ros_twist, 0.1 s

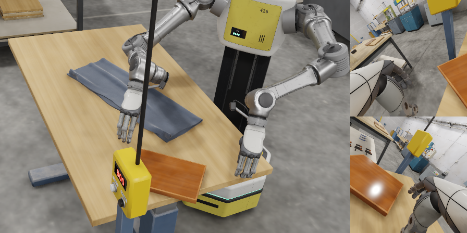R 803 -273 78, 21 2 -98, 97 9 21, 99, tips 9 -6 134, 25 113 134, 7 107 136, -12 97 133. L 849 129 109, 1 -8 -100, -97 -22 1, 45, tips 14 -20 134, 25 -81 135, 6 -81 136, -11 -82 131. Camera 2057 150 1143, -79 -17 -59, -30 95 13

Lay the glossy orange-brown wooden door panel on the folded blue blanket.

right_twist: {linear: {x: 0.000, y: 0.000, z: 0.000}, angular: {x: 0.00, y: 0.00, z: 0.00}}
right_gripper: {position: 0.104}
right_thumb: {thumb_x: 0.000, thumb_y: 0.000, thumb_z: 0.000}
right_index: {index_x: 0.000, index_y: 0.000, index_z: 0.000}
right_middle: {middle_x: 0.000, middle_y: 0.000, middle_z: 0.000}
right_ring: {ring_x: -0.002, ring_y: 0.041, ring_z: -0.005}
left_twist: {linear: {x: 0.000, y: 0.000, z: 0.000}, angular: {x: 0.00, y: 0.00, z: 0.00}}
left_gripper: {position: 0.045}
left_thumb: {thumb_x: 0.000, thumb_y: 0.000, thumb_z: 0.000}
left_index: {index_x: 0.000, index_y: 0.000, index_z: 0.000}
left_middle: {middle_x: 0.000, middle_y: 0.000, middle_z: 0.000}
left_ring: {ring_x: 0.000, ring_y: 0.000, ring_z: 0.000}
